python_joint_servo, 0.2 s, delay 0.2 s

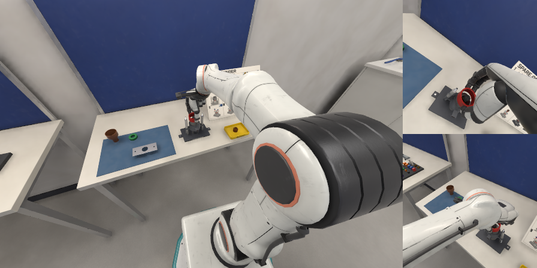R joints 1 -6 111 -4 44 -22, 601 29 134, 0 0 -100, 99 10 0, 50, tips 21 28 177, 34 100 178, 8 100 178, -14 60 79, -31 60 72. Torso joints 364. Camera 19 136 592, 68 -17 -72, -25 -97 0
arm.servo_j([0.016, -0.097, 1.945, -0.077, 0.762, -0.389])
arm.gripper.move(0.050)
arm.move_thumb(0.021, 0.028, 0.177)
arm.move_index(0.034, 0.100, 0.178)
arm.move_middle(0.008, 0.100, 0.178)
arm.move_ring(-0.014, 0.060, 0.079)
arm.move_little(-0.031, 0.060, 0.072)
torso.move(0.364)

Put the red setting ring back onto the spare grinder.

arm.servo_j([0.022, -0.100, 1.951, -0.071, 0.759, -0.398])
arm.gripper.move(0.035)
arm.move_thumb(0.023, 0.048, 0.173)
arm.move_index(0.033, 0.087, 0.176)
arm.move_middle(0.009, 0.091, 0.175)
arm.move_ring(-0.014, 0.060, 0.080)
